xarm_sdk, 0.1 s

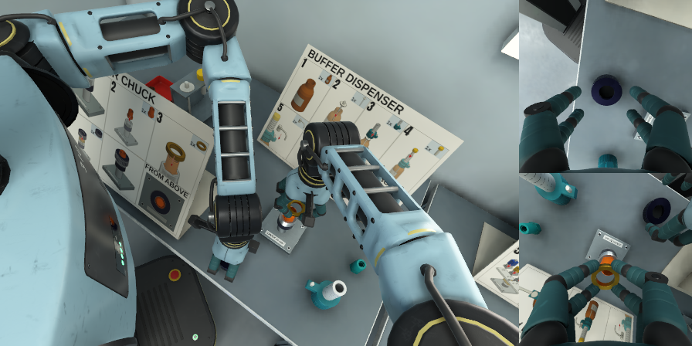R 444 -27 146, 0 -1 -100, -83 56 0, 14, tips 19 -15 129, 19 15 129, -19 15 129, -19 -15 129. L 290 -42 58, 0 0 -100, 73 68 0, 65, tips 19 40 131, 19 -40 131, -19 -40 131, -19 40 131. Base. Camera 196 -196 695, 32 42 -85, 89 -44 12
right.set_servo_cartesian([443.5, -27.0, 145.7, -179.7, -0.4, -124.1])
right.set_gripper_position(107)
right.move_thumb(18.7, -15.3, 129.5)
right.move_index(18.6, 15.0, 129.4)
right.move_middle(-18.6, 15.2, 129.5)
right.move_ring(-18.6, -15.5, 129.4)
left.set_servo_cartesian([290.0, -42.2, 58.4, 180.0, -0.2, 132.8])
left.set_gripper_position(491)
left.move_thumb(19.1, 40.3, 131.4)
left.move_index(18.6, -40.4, 131.1)
left.move_middle(-18.6, -40.0, 131.1)
left.move_ring(-18.6, 40.0, 130.9)
base.move(0.0, 0.0, 0.0)

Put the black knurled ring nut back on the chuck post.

right.set_servo_cartesian([442.3, -24.3, 135.1, -180.0, 0.0, -124.1])
right.set_gripper_position(0)
right.move_thumb(17.9, -1.6, 124.0)
right.move_index(22.6, -7.0, 118.4)
right.move_middle(-14.6, -7.8, 117.5)
right.move_ring(-14.6, 7.5, 117.4)
left.set_servo_cartesian([290.1, -42.1, 58.4, 180.0, -0.2, 132.8])
left.set_gripper_position(495)
left.move_index(18.6, -40.9, 130.9)
left.move_ring(-18.6, 39.9, 131.1)
base.move(-0.1, 0.1, 0.0)
